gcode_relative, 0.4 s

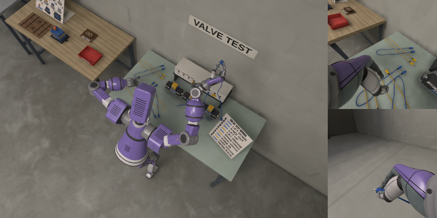R 470 -304 1001, 86 28 42, 11 -92 37, 1, tips 16 35 124, 16 58 125, 7 45 62, -10 43 56. L 420 299 182, 30 -54 -79, -38 -82 42, 13, tips 15 -27 124, 15 -67 125, 6 -43 74, -10 -40 66. Base. Camera -408 -491 2198, 34 22 -91, 58 -81 2

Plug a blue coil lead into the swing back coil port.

T1 G91 G1 X0.0 Y0.0 Z0.0 A0.0 B0.0 C0.0 S0.0
M100 (base) 36.2 52.6 -4.0
